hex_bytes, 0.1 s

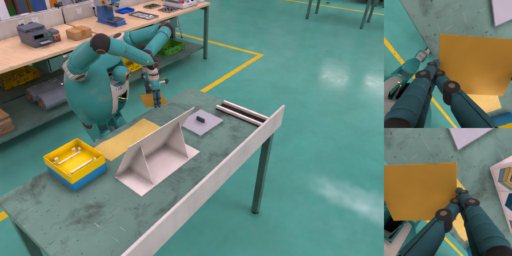R -207 887 1545, 1 100 1, 38 0 -92, 0, tips 0 23 143, 12 23 158, -12 23 157. L -253 892 1660, 3 100 -1, 38 -2 -93, 0, tips 0 -24 142, 12 -23 157, -12 -24 157. Base. Camera 1052, 0 57 82, 100 0 0

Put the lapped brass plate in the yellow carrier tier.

800800800800800800FFF8008008008007F37F3800800800800800800800800800FFF8008008008008008008008008007CC7237F4
